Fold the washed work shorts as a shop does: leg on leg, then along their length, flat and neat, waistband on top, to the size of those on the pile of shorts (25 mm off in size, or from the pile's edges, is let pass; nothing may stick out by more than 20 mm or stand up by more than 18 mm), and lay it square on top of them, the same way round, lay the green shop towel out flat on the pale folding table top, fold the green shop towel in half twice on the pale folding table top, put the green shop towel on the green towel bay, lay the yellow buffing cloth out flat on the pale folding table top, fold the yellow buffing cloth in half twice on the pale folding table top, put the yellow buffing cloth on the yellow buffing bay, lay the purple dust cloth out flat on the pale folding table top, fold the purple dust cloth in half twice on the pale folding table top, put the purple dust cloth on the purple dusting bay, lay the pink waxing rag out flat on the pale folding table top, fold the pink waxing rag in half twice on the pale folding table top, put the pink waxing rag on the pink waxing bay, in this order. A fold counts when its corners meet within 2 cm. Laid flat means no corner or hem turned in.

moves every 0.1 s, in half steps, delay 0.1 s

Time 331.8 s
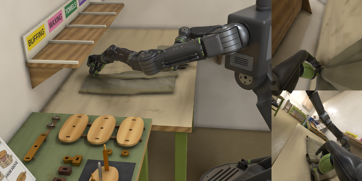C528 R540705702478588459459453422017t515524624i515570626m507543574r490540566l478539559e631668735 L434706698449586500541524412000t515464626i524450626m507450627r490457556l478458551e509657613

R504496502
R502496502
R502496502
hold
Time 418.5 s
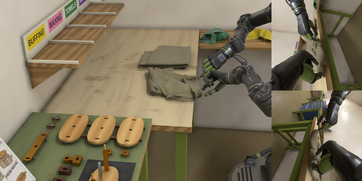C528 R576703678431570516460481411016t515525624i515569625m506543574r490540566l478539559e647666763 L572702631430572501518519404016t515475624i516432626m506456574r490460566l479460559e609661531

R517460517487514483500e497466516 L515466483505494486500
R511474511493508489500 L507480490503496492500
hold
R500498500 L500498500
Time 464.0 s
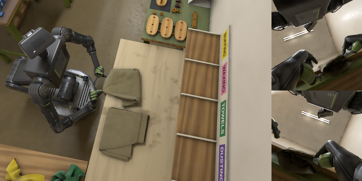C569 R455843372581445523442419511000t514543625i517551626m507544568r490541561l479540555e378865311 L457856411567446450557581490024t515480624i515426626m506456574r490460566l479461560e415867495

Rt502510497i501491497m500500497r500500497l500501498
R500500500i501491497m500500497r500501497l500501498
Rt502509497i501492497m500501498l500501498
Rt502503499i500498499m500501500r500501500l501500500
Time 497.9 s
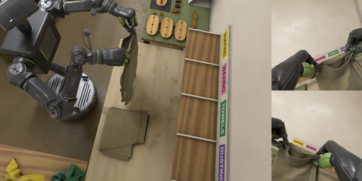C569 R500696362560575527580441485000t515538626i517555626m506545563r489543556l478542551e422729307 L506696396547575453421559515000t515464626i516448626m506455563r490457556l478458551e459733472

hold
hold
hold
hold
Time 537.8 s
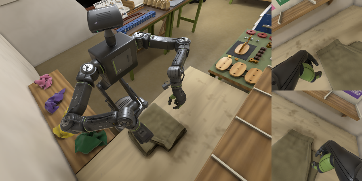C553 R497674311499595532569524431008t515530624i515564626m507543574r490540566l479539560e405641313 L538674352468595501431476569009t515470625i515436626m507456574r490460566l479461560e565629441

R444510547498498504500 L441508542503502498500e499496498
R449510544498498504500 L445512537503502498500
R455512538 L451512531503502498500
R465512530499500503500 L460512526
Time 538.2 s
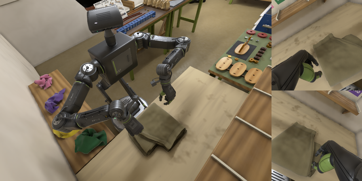C553 R485676320497595530569523431009t515529624i515564625m507543574r490540566l479539560e394641315 L525676361470595503431477569010t515471625i515436626m507456574r490460566l479461560e565629441

R475508524 L468508521502500499500
R486502515 L484504512
hold
L499498503
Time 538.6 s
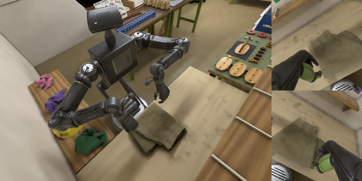C553 R478678325496596529568524431009t515529624i515564625m507543574r490540566l479539560e389641316 L519679365471596504431476569010t515471625i515436626m507456574r490460566l479461560e564630440

R502498503 L499498503
Ri500501500
Rt515506500i500508501m499502504r500500501
Rt538523492i500539498m498511532r500500517l500499504
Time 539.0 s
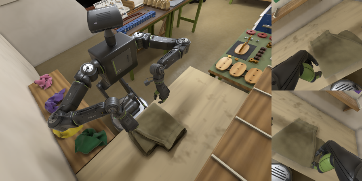C553 R479678325496595529569524431009t515529624i515564625m507543574r490540566l479539560e389641316 L519679365471596505431476569010t515471625i515436626m507456574r490460566l479461560e564630440

Rt548541477i503561486m496554551r496526548l496507529
Rt535553462i510563474m497598528r492578546l488542544
Rt504554456i509538477m500595493r493597514l478576524
Rt490536470i507516487m502555475r497575483l485573496
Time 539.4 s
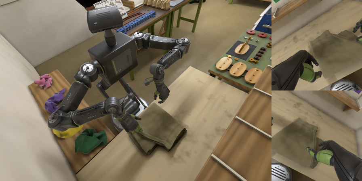C553 R479678325496595529569524431028t567568604i519624614m502597627r486568616l475547592e389641316 L518679365471596505431476569010t515471625i515436626m507456574r490460566l479461560e564630440

Rt490517486i503504495l494540484
Rt493505497i502504495m501505495r500510491l501510492
Rt496501501r500504496l501505494
Rt497501500 Lt515493499i500493501m499501504r500500501
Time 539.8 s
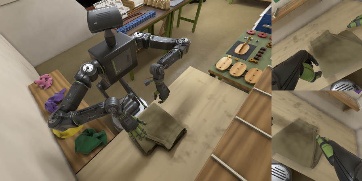C553 R479678325496595529569524431028t558603574i526641600m504652602r483643600l459618590e389641316 L519679365471596505431476569010t515471625i515436626m507456574r490460566l479461560e564630440

Rl500504496 Lt539477491i500462497m498491530r500501516l500501506
Lt548459476i503437485m496449551r497475548l497493528
Lt534447462i509435473m497404530r493424547l487458544
Lt502446456i510462478m500406498r493403516l478428525
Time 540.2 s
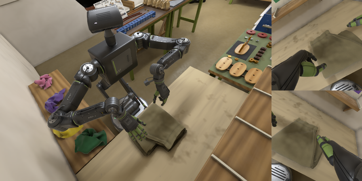C553 R479678325496595529569524431029t555604574i527643597m505653602r483645597l460623585e389641316 L519679365471596505431476569013t554450617i515398623m504445609r490459588l480461570e564630440

Lt490465471i508486488r496422482l483430499
Lt490484487l494459484
Lt494495497i502497496m501492492l500484487
R499498503498498501500 Lt496499501i501496495l502493493
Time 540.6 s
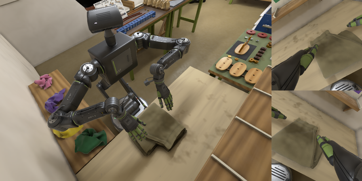C553 R479678325496595529569524431029t555604574i527643597m505653602r483645597l460623585e389641316 L519679365471596505431476569027t559397574i526360601m504351607r483357599l458383591e564630440

R499500503493498497500 L495500503497502495500t497499500
R500502504490496492500 L490502503492504491500l501498498
R500504507487494489500 L489504504488506488500e498494497
R501508509483494487500 L486506504485508483500
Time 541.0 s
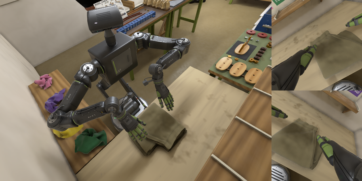C553 R479679325499597524571518432029t555604574i527643597m505653602r483645597l460623585e387641317 L517679365476597502432482571029t555396574i527357597m505347602r483356598l460377585e564629439

R502514511479494484500 L486512504483510480500
R503520512477492481500 L486520504482510478500
R502526511476490479500 L487526505479510477500
R501530509477490481500 L485528506479510477500
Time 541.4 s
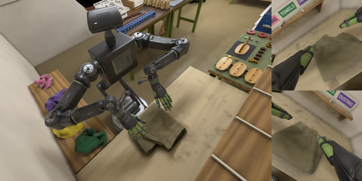C553 R480683326510599509576498435029t555604574i527643597m505653602r483645597l460623585e381643320 L515683364491599490436501577029t555396574i527356597m505347602r483356598l460377585e563632437

R500532507477492481500 L484528505482510478500
R500534507477492481500 L485530502482510478500
R499534505477492481500 L487534501479510477500e491526482
R498538504477492481500 L491538501481510479500
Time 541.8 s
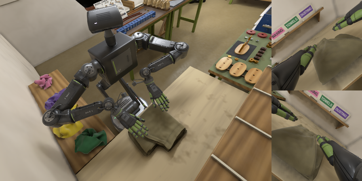C553 R480689327522597495578480441029t555604574i527643597m505653602r483645597l460623585e376644322 L513689364504598478443520580029t555396574i527356597m505347602r483356598l460377585e562636434

R496542505480492482500 L493542500482512481500
R496546505480492482500 L495546499482512481500
R496548505481492483500e492516510 L495550499483510482500e488540491
R496546505485492486500 L493550500485510486500
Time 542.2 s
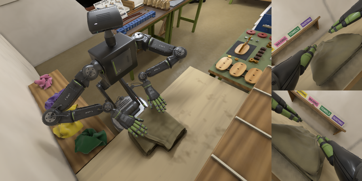C553 R480699327536592482577460450029t555604574i527643597m505653602r483645597l460623585e372648325 L512698363516592464454539580029t555396574i527356597m505347602r483356598l460377585e560644432

R498538504487494489500 L494542501487508489500
R498532504490496492500 L496532500490506492500
R499516503494498494500 L498516501495504496500
hold
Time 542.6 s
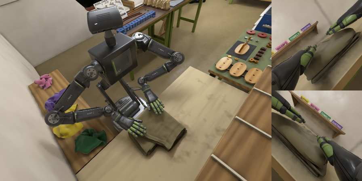C553 R479708327544586475575449458029t555604574i527643597m505653602r483645597l460623585e371652327 L511707362522586454463551578029t555396574i527356597m505347602r483356598l460377585e558651431

hold
L501498502
Le499494494
hold
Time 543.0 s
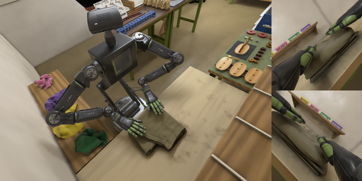C553 R479708327545586475575448459029t555604574i527643597m505653602r483645597l460623585e371652327 L511708362522586454464551578029t555396574i527356597m505347602r483356598l460377585e558652431

R500500500 L499500503
R501506502 L499506503
R499510503 L501512502
R499512503 L501512502
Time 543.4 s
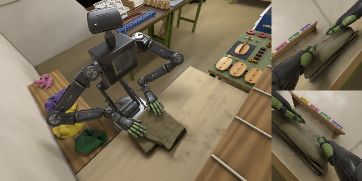C553 R479710327545586475575448459029t555604574i527643597m505653602r483645597l460623585e371653327 L511710362522586454464551578029t555396574i527356597m505347602r483356598l460377585e557652431

R501512502 L501512502
R501512502 L499512503
R501512502 L499512503
R502510503 L501512502
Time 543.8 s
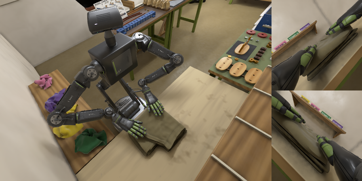C553 R480713327545586475575448459029t555604574i527643597m505653602r483645597l460623585e372655328 L511712362522586454464551578029t555396574i527356597m505347602r483356598l460377585e557654431

R501510502 L501512502
R499512503 L501512502
R499512503 L498510501
R501510502 L500510500
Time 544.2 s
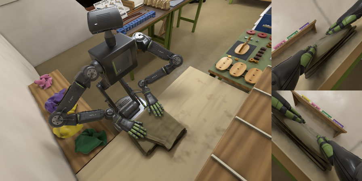C553 R480715327545586475575448459029t555604574i527643597m505653602r483645597l460623585e372656328 L511715362522586454464551578029t555396574i527356597m505347602r483356598l460377585e556655431

R501510502 L501512502
R501512502 L501512502
R501512502 L501512502
R501512502 L499510503t501500500
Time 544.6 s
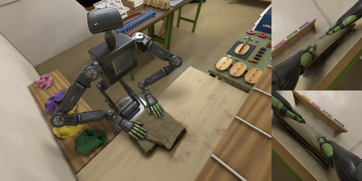C553 R480718327545586475575448459029t555604574i527643597m505653602r483645597l460623585e373658328 L511718362522586454464551578029t555396574i527356597m505347602r483356598l460377585e556657431

R500510500 L499508503
R500510500t500500501 L501508502
L501508502t501501501
R500508500 L501510502
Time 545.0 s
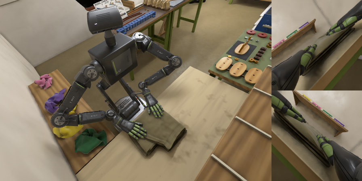C553 R480720327546585475575448459029t556604574i527643597m505654602r483645597l460623585e373659328 L511719362521586453464552578029t556396573i527356596m505347602r483356598l460377585e555658432

R500510500m499500500
Rt500499501 L501510502t500501502m499500499
R502510499t501499502m500499501 L501510502502500499500
Rt500499502m500499501 L503512501i500501501
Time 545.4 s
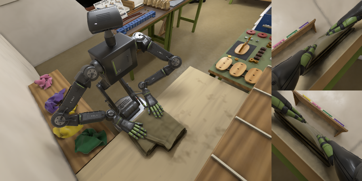C553 R480720327546585475574447459029t556605573i527643597m504654601r483645597l460623585e373660328 L510719362521586453463552577029t556396574i527356596m504347602r483355598l460377585e555659432

R500512500r499500500 Lt501502502
L504508502r499500500
Rt499499503r500500501 L504510502t500501501m500500501
L501512502
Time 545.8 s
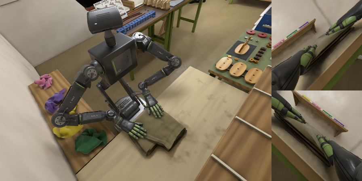C553 R480720327546585475574447459029t556604573i526643597m504654601r482646597l460623585e373660329 L511720362522585453464552577030t555396575i527357596m504346601r482355597l460377585e555659432

Rt501498503 L501512502
R500514496
Rm501499501r500499501 L504512502
R499514498t501498503l500499501 L504514502t502501501m501501501
Rr500499500
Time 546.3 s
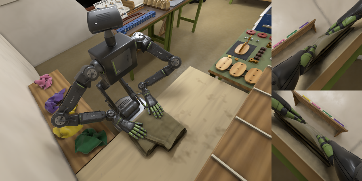C553 R480720327547585475574447459029t556604574i527643597m504653602r482645598l460623585e373660329 L511720362522585452464552577030t555396574i527356596m504346601r482355597l460377585e555660432

Li500501502r500501501
Rt499498503
Rt501498503
Rt500498503 Lt500501502
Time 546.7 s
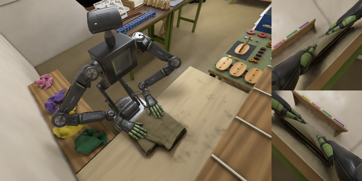C553 R480720327547585475574447459029t556604574i527643597m505653602r482644597l460622586e373660329 L510720362522585452464552577030t556396574i527356597m505347602r482355597l460377585e555660432

Li500501501
hold
R499508498 L504508502t501501502i500502501m500500501r500501501
R500502500l500500499 L504502502i500502502r500501502
R500494500m500500501 L505494504t500501502
R501484502 L503484505
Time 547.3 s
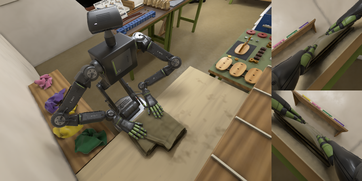C553 R480720327546585475574448459029t556604575i527643597m505653602r482644597l460622586e373660328 L510720362522585453464552577030t557397575i527357597m505346601r482355597l460377585e555660432

R501476502499500503500m499499501l500501500 L504476502t499500501e506480499
R501468502m500499500l500500501 L504468500r500499499
R501466502499500503500t500501499m500500499l500500501 L502466499t498499500i500499499m500500499r500499498
R499466503t500502498 L498466501t501500499r500500499
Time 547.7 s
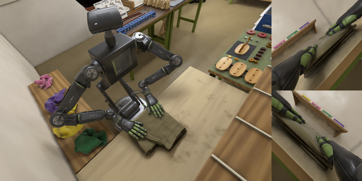C553 R480716327545586475575449459030t556602577i527643597m504652603r482644597l460623585e373657328 L511715362522586454464551578030t557397576i527358598m505347603r482355598l460377585e556656432

R498464504 L498466501m500500499
R497466502l500500499 L498466504502500499500t500499499m500501500r500501500e504478495
R500468500l500499500 L500468504m500501500r500497496
R504472502l500500499 L499472503m500496495
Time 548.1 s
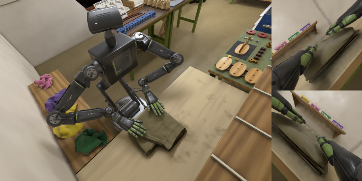C553 R479709327544586475576450458029t556604575i527643597m504653602r482644597l460623585e371653327 L511708362522586454464551578028t557397575i527357597m505350607r483359602l460377585e558652432

R502476503 L501478502t501500500
R502478503l500501500 L501482502t499500500
R501486502 L499488503t500500499
Lt497499500r500501500
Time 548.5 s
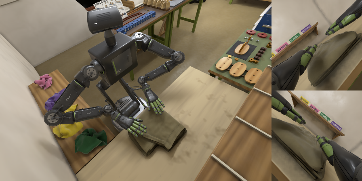C553 R480704327544586475576449459029t556604575i527643597m504653602r482644597l460623584e371651327 L511704362522586454464551578029t557397575i527357597m505350606r483358601l460377585e558650432

Lt500499500m500501500r500497496
Lt499500500m500497496
hold
Lt501500500
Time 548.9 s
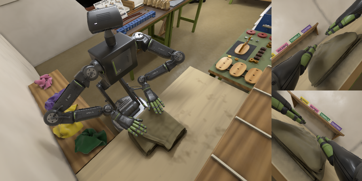C553 R480703327544586475576449459029t556604575i527643597m504653602r482644597l460623585e371650327 L511703362522586454464551578028t557397574i527357597m505351608r483358602l460377585e558650432

L501498502t493497500
R501498502 L501500502t498499500
Lt498499500
R501498502 Lt502501500m500501500
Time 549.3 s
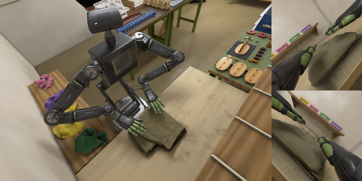C553 R480703327544586475576450458029t556604575i527643597m504653602r482644597l460623585e371650327 L511703362522586454464551578027t554395574i527357597m505350606r483358601l460377585e558650432

L501498502m500497496r500501500
Lr499497496
B498500500
B488500499
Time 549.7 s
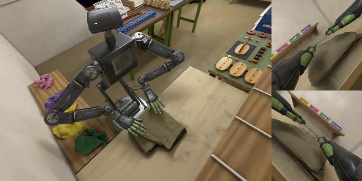C553 R480703327544586475576449459029t556604575i527643597m504653602r482644597l460623585e371651327 L511703362522586454464551578027t555396574i527357597m505350607r483359603l460377585e558650432

B473500498
R493494509498500501500 Lr500497496 B459500498
B451501497
B448501497
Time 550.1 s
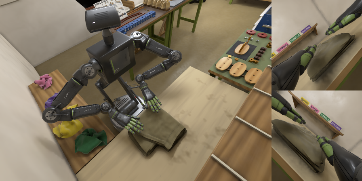C553 R473704333543587475576450458029t556604575i527643597m504653602r482644597l460623585e363650334 L504704368522586455464550579028t555396574i527357597m505350606r482358601l460377585e551650438

B455500497
B469500498
B485500499
hold
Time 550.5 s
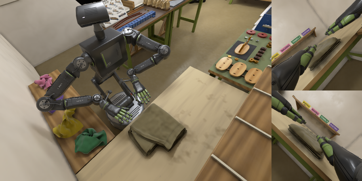C553 R457703348543586474575449458029t556604575i527643597m504653602r482644597l460623585e349651349 L488703383522586454465551578028t555396574i527357597m505350606r483358601l460377585e538650451

hold
hold
hold
hold
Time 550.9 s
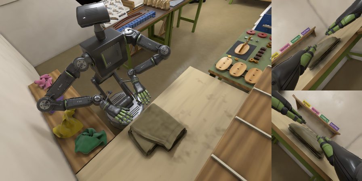C553 R458704347543587474576450458029t556604575i527643597m504653602r482644597l460623585e349651349 L490704381521586454465550579028t555396574i527357597m505350606r483358601l460377585e537650452

hold
hold
hold
hold
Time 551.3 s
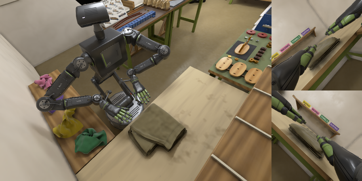C553 R457703348543587474576450458029t556604575i527643597m504653602r482644597l460623585e348651349 L489703382522586454465551579028t555396574i527357597m505350606r483358601l460377585e537650452

Rl500501498
Rt507495502i499497504m500499501
Rt521474515i498487513m500490509r501497504
Rt518445534i496478519m500479515r502490509l502498503
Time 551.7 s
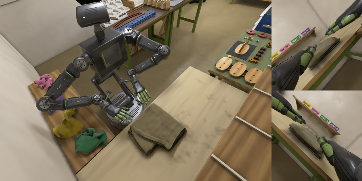C553 R458703348543587474576450458030t557603575i526643598m504653602r482644597l460623586e348651349 L489703382522586454465551579028t555396574i527357597m505350606r483358601l460377585e537650452

Rt490420544i496471520m499464519r504475519l506493507
Rt443411534i497479513m499466514r504471518l509486513
Rt442436516m500478507l508489510
Rt465472502i499495503m500489502r502487505l505492506
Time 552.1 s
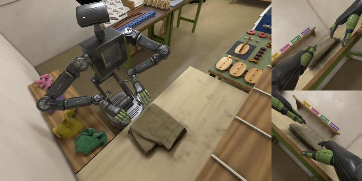C553 R458703348543587474576450458078t555522623i522613621m504617623r486621616l466615594e348651349 L489703382522586454465551579028t555396574i527357597m505350606r483358601l460377585e537650452

Rt489488497i499495503r501493503l502495504
Rt495495498l502497502
Ri500497501r500498501
Rt497498499l501500500 Lt501500500m500499498r500500499
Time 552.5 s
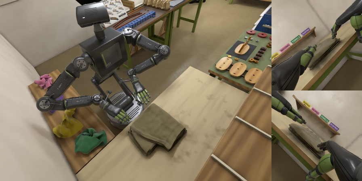C553 R458703348543587474576450458096t518490624i521606624m504606625r488608622l471605602e348651349 L489703382522586454465551579028t555396574i527357597m505350606r483358601l460377585e537650452

Lt512509505i499505506
Lt523534521i497514514m500509506r501503502l501501502
Lt512563539i495528522m499524514r502510508l504506508
Lt477585545i496529520m499538516r504524514l508513513
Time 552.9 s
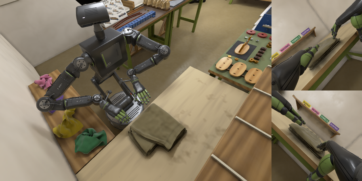C553 R458703348543587474576450458096t515488623i521603625m504606625r488607622l472605602e348651349 L489703382522586454465551579034t568407581i526362604m505353609r483362605l460377585e537650452

Lt443579530m500526509r503523512l509514513
Lt450553511i499511505m500515504l507509507
Lt473526499i499504502m500507501r501507502
Lt491513497r501506501l502503502
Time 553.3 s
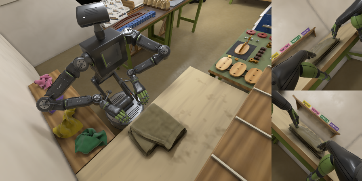C553 R458703348543587474576450458096t515488623i521603625m504606625r488607622l472605602e348651349 L489703382522586454465551579094t528500626i522393624m504388625r487388621l470392599e537650452

Lt494506498
Lt494503499r500502500l501501501
Ll501501501
Ll500501501
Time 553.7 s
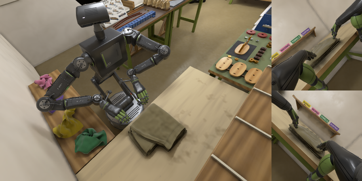C553 R458703348543587474576450458096t515488623i521603625m504606625r488607622l472605602e348651349 L489703382522586454465551579096t517512623i521394624m504393625r488393622l472394601e537650452

R503498505503500501500t500515501i500492500m500490500r500491500l500493504 L499498503501500502500t499489501i500514501m500510500r500510500l500508505
R508498509505500501500t500517501i500489500m500487500r500488500l500491505 L502498503501498506500i500516501m500513500r500512500l500510505
R516496516510502501500t500515501i500489500m500487500r500489500l500491504 L504498502503496512500t500486501i500513501m500511500r500512500
R521496520515502502500t500513500i500490499m500487500r500489500l500490504 L504498502503496517500t500488500i500512500m500512500r500512500l501507503
